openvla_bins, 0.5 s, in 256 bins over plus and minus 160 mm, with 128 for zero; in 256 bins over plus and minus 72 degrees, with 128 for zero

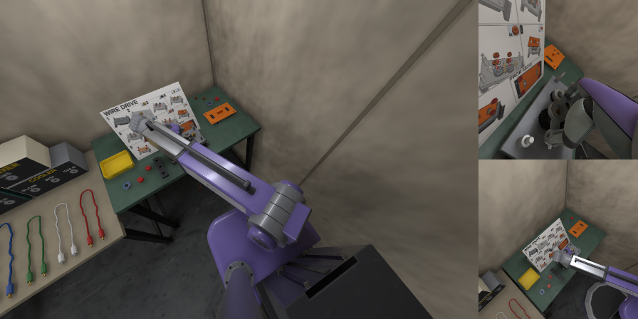R -353 -123 906, 1 50 86, 80 -52 29, 13, tips 17 24 104, 17 71 105, 7 32 70, -8 29 64, -17 31 57. Base. Camera 826, 0 -50 -86

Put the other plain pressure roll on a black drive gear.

127 129 128 128 128 128 1 128 128 128 128 128 128 128 128 128 128 128 128 128 128 128 128 128 128
